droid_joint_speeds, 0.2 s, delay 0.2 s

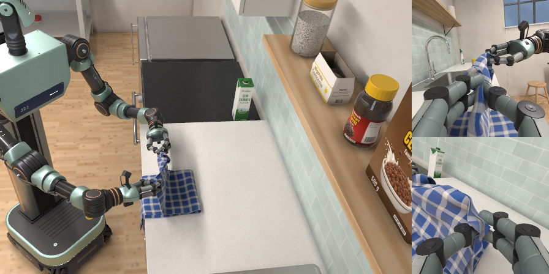R joints 53 -3 51 73 -72 -5, 737 8 1087, 33 93 -17, 89 -24 39, 0, tips 0 -7 146, 12 6 148, -12 5 147. L joints 9 14 103 91 -41 16, 627 150 1068, 73 -68 13, -66 -74 -16, 0, tips 0 7 145, 12 -3 148, -12 -4 146. Torso joints 700. Camera 1348 -702 2194, -38 62 -68, 80 59 9

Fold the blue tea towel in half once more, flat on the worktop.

[-0.01, 0.08, -0.03, -0.03, -0.23, -0.53, 1.00, 0.000, 0.000, 0.000, 0.000, 0.000, 0.000, 0.000, 0.000, 0.000, -0.09, -0.07, 0.15, -0.39, -0.15, -0.24, 1.00, 0.000, 0.000, 0.000, 0.000, 0.000, 0.000, 0.000, 0.000, 0.000, 0.000]
